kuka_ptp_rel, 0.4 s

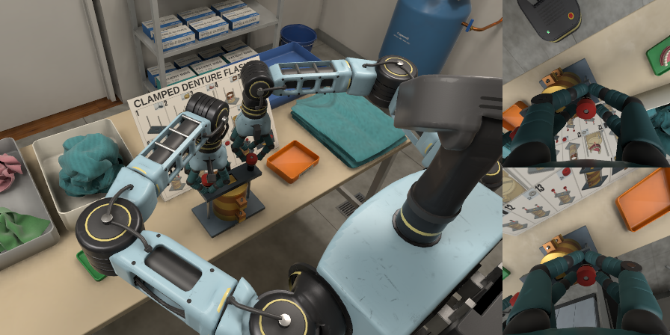R joints 96 25 -94 86 -84 89 -2, 504 -74 184, 0 0 -100, -46 -89 0, 0, tips 19 -10 127, 19 6 125, -19 20 130, -19 -21 130. L joints 93 29 -89 95 -88 92 127, 477 76 183, 0 1 -100, 49 87 1, 0, tips 19 10 127, 19 -5 125, -19 -21 131, -19 21 131. Torso joints 731. Base. Camera -21 401 900, 50 -46 -74, -62 -78 7

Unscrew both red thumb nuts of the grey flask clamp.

R: PTP_REL {A1 -0.72, A2 -2.02, A3 1.05, A4 -1.96, A5 -0.43, A6 0.93, A7 -26.07}
L: PTP_REL {A1 -0.07, A2 -1.52, A3 0.09, A4 -0.97, A5 0.02, A6 -0.18, A7 26.71}
L: SET_ring({ring_x 0.0, ring_y 0.3, ring_z 0.9})
